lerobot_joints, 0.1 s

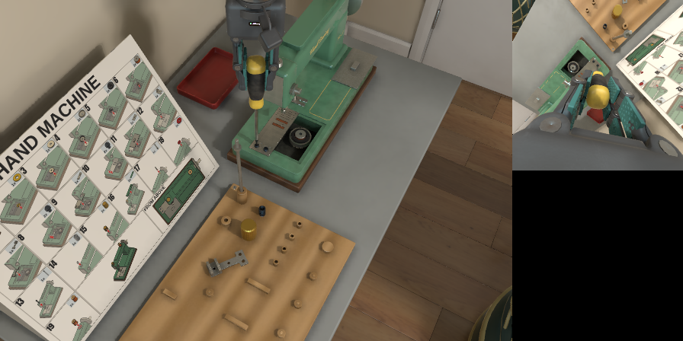R joints 108 13 78 63 108 91 -58, 911 26 240, 0 0 -100, 96 27 1, 28. Torso joints 531. Base. Camera 727 605 840, 17 -54 -82, -96 -29 -1
{"j1.pos": 107.7, "j2.pos": 13.4, "j3.pos": 78.4, "j4.pos": 62.7, "j5.pos": 108.5, "j6.pos": 91.2, "j7.pos": -58.1, "grip.pos": 25, "t1.pos": 530.6, "forward.pos": 0.0, "left.pos": 0.0, "turn_left.pos": 0.0}

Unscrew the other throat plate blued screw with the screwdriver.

{"j1.pos": 106.8, "j2.pos": 13.5, "j3.pos": 80.2, "j4.pos": 62.7, "j5.pos": 107.1, "j6.pos": 92.1, "j7.pos": -80.8, "grip.pos": 0, "t1.pos": 530.6, "forward.pos": 0.0, "left.pos": 0.0, "turn_left.pos": 0.0}
